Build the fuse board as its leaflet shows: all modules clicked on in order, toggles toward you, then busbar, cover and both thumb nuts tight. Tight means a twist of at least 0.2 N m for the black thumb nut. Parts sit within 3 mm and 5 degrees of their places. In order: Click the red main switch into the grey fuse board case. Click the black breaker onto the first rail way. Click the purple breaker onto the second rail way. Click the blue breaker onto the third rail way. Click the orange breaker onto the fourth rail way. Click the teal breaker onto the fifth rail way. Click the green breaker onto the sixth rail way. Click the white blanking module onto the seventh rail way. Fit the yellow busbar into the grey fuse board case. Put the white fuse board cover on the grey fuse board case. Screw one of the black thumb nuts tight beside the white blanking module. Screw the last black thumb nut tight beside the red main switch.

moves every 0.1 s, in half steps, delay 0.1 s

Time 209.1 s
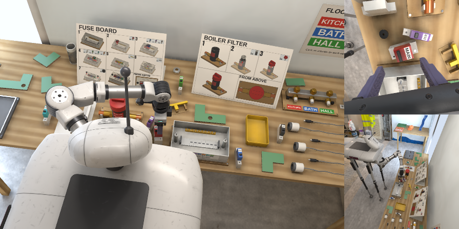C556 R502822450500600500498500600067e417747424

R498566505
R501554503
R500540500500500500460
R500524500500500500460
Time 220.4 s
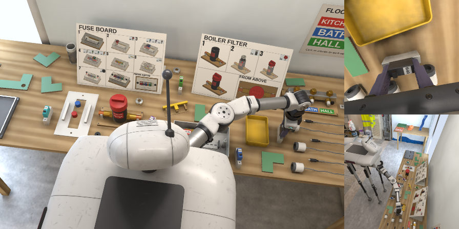C556 R643837456500600500521500598044e557769427

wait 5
R498480499
R498454499
R500422500
R499404497
R495394498
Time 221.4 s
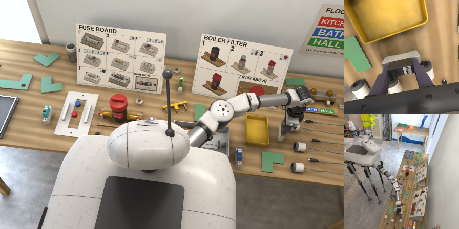C556 R642829456500600500521500598044e556765428

R484398497500498500500
R452422494
R419452490500496500500
R400478488
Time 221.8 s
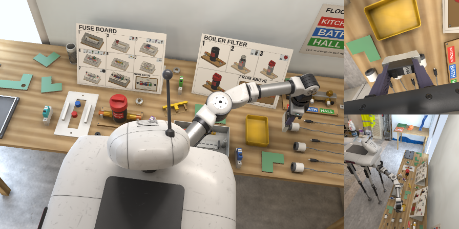C556 R638809455500600501520499598044e551754431

R394492487497498501500
R392500487497498501500
R392502487497496501500
R391504484
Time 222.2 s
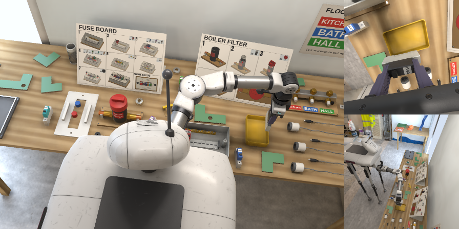C556 R617806453501600501518499598044e527748442

R391502484499498502500
R391500484499498502500
R391496484
R391496484499496502500
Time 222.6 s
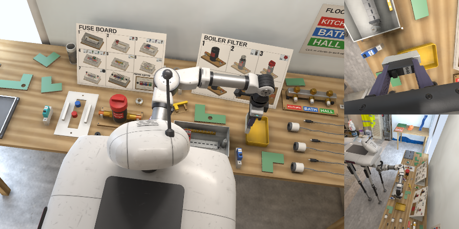C556 R594807450500600500516500599044e504744446

R392498482
R391500484498498499500
R390500486498498499500
R390500486
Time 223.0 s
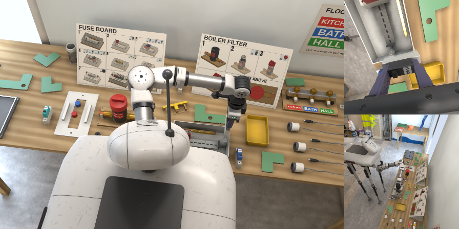C556 R572806446500600501515499599044e482741444

R393500485499496502500
R396502486
R405506488
R433520492
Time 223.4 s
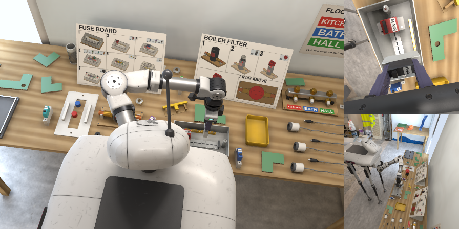C556 R550806444500600500512500599044e460740436

R465532495
R489536500
R497528501500498500500
R500514500
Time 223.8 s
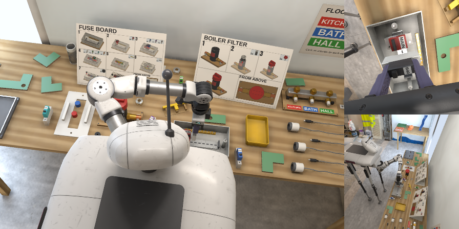C556 R540812442500600500512500599044e451743432

hold
hold
R501518498
R499540497
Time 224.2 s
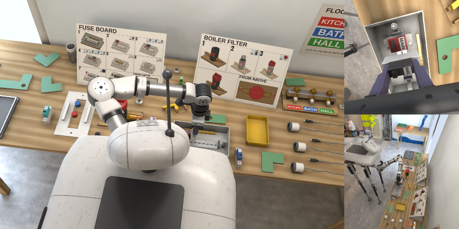C556 R540814442500600500511500599044e451744433

R499554497498500499500
R498556499
R498552499
R496544498
